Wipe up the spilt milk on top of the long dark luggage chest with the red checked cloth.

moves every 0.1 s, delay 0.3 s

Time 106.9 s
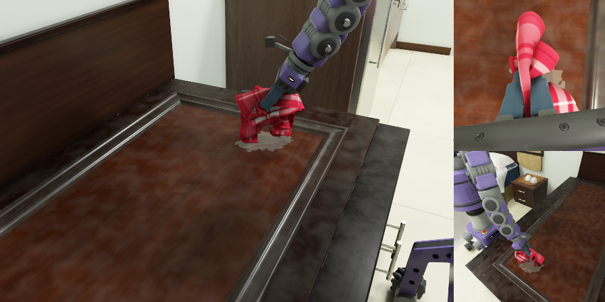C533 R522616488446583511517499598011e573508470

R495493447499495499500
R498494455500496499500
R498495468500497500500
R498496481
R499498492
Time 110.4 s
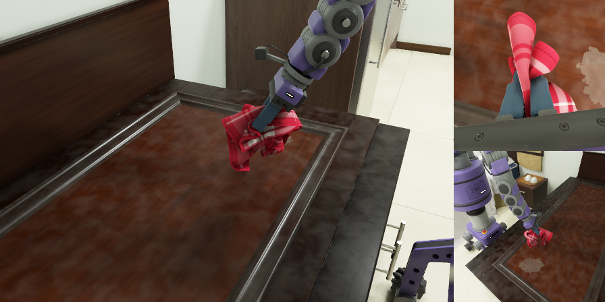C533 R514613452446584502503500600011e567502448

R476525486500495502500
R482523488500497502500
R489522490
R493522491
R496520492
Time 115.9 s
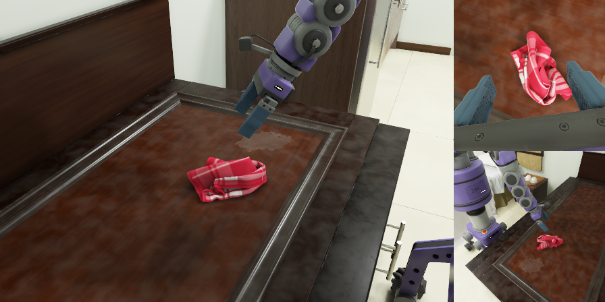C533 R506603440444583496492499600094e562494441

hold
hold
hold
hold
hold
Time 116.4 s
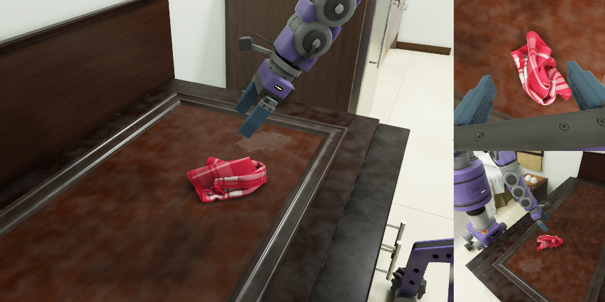C533 R506603440444583496492499600094e562494441

hold
hold
hold
hold
hold
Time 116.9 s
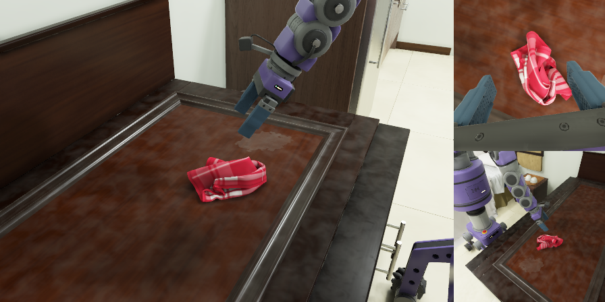C533 R506603440444583496492499600094e562494441

done
